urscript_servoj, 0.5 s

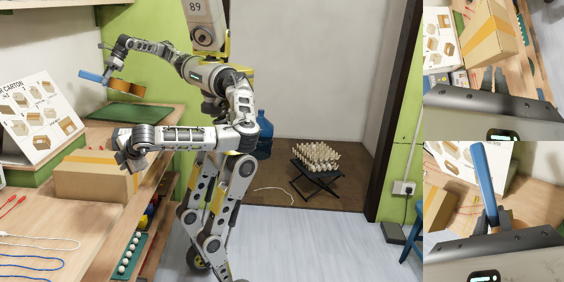R joints 62 99 -42 127 90 -70 32, 399 -377 306, 59 7 -80, 2 -100 -6, 22. L joints 59 61 -54 83 118 -75 -153, 497 263 181, 12 -73 -67, -20 65 -74, 7. Torso joints 439. Base. Camera 733 1265 675, -45 -81 -38, -88 48 1
servoj([1.0777, 1.7304, -0.7294, 2.2104, 1.5771, -1.2241, 0.5590]) # right
rq_move(204) # right
servoj([1.0221, 1.0727, -0.9499, 1.4441, 2.0656, -1.3108, -2.6718]) # left
rq_move(238) # left
set_torso([0.439])
set_base([0.000, 0.000, 0.0000])

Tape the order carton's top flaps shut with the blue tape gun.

servoj([1.0268, 1.9195, -0.7093, 2.1526, 1.6693, -1.2705, 0.7078]) # right
rq_move(255) # right
servoj([1.0199, 1.0727, -0.9501, 1.4440, 2.0650, -1.3098, -2.6734]) # left
rq_move(235) # left
set_base([0.000, 0.000, -0.0001])
